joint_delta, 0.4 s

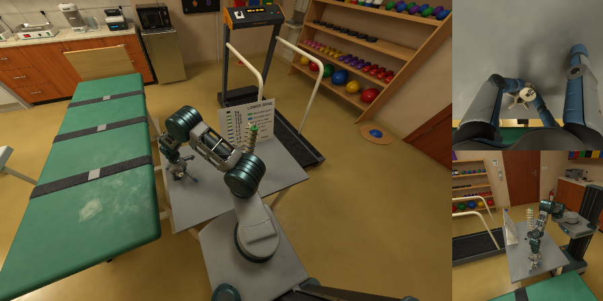R joints 7 -43 57 95 0 28 -98, 552 221 19, 0 0 -100, -70 71 0, 27, tips 0 -21 157, 108 0 151, 0 25 157, -108 0 151. Torso joints 590. Base. Head -22 52. Camera 10 135 855, 58 -23 -78, -37 -93 0

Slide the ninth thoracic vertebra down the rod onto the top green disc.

R501498488506500506501485t500512495i497500502m500482491r503500501 B500500500
